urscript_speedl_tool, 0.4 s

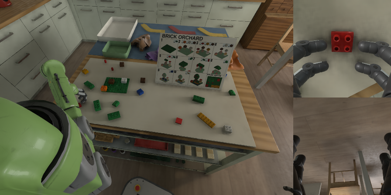R 593 684 -35, 20 98 -6, 28 0 96, 126, tips 18 -74 147, 18 74 147, -18 74 147, -18 -74 147. L -408 634 448, 0 100 0, -79 0 -61, 42, tips 18 29 131, 18 -29 130, -18 -29 130, -18 28 130. Base. Head 24 52. Camera 1508, 0 79 61, 100 0 0

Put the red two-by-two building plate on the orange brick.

speedl(in_tool([0.000, 0.000, 0.000, 0.00, 0.00, 0.00]), a=5) # right
rq_move(0) # right
set_thumb([0.000, 0.000, 0.000]) # right
set_index([0.000, 0.000, 0.000]) # right
set_middle([0.000, 0.000, 0.000]) # right
set_ring([0.000, 0.000, 0.000]) # right
speedl(in_tool([0.000, 0.000, 0.015, 0.00, 0.00, 0.00]), a=5) # left
rq_move(170) # left
set_thumb([0.000, 0.000, 0.000]) # left
set_index([0.000, 0.000, 0.000]) # left
set_middle([0.000, 0.000, 0.000]) # left
set_ring([0.000, 0.000, 0.000]) # left
set_base([0.000, 0.000, 0.000])
set_head([0.00, 0.00])
